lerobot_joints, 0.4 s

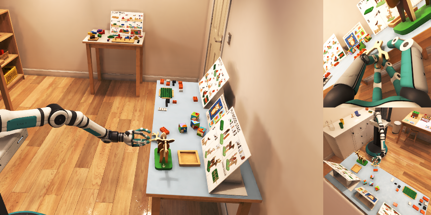R joints -46 96 43 -126 63 -32, 757 462 4, 100 -1 0, 0 0 -100, 7, tips 0 -6 146, 48 -16 147, 7 13 151, -7 12 151, -48 -16 147. Torso joints 644. Base. Camera 832 -856 1048, 0 85 -52, 100 3 5
{"j1.pos": -46.1, "j2.pos": 95.9, "j3.pos": 43.1, "j4.pos": -125.5, "j5.pos": 63.3, "j6.pos": -32.3, "grip.pos": 5, "thumb_x.pos": 0.0, "thumb_y.pos": -6.2, "thumb_z.pos": 145.9, "index_x.pos": 48.5, "index_y.pos": -15.9, "index_z.pos": 146.7, "middle_x.pos": 7.5, "middle_y.pos": 12.6, "middle_z.pos": 150.6, "ring_x.pos": -7.1, "ring_y.pos": 12.5, "ring_z.pos": 150.9, "little_x.pos": -48.4, "little_y.pos": -15.8, "little_z.pos": 146.8, "t1.pos": 644.4, "forward.pos": 0.0, "left.pos": 0.0, "turn_left.pos": 0.0}

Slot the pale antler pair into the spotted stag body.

{"j1.pos": -46.6, "j2.pos": 83.7, "j3.pos": 57.7, "j4.pos": -126.0, "j5.pos": 65.0, "j6.pos": -30.2, "grip.pos": 0, "thumb_x.pos": 0.0, "thumb_y.pos": 2.9, "thumb_z.pos": 140.1, "index_x.pos": 48.1, "index_y.pos": -15.5, "index_z.pos": 146.7, "middle_x.pos": 4.1, "middle_y.pos": 4.6, "middle_z.pos": 147.0, "ring_x.pos": -3.5, "ring_y.pos": 3.1, "ring_z.pos": 146.7, "little_x.pos": -48.2, "little_y.pos": -16.2, "little_z.pos": 146.8, "t1.pos": 644.4, "forward.pos": 0.0, "left.pos": 0.0, "turn_left.pos": 0.0}
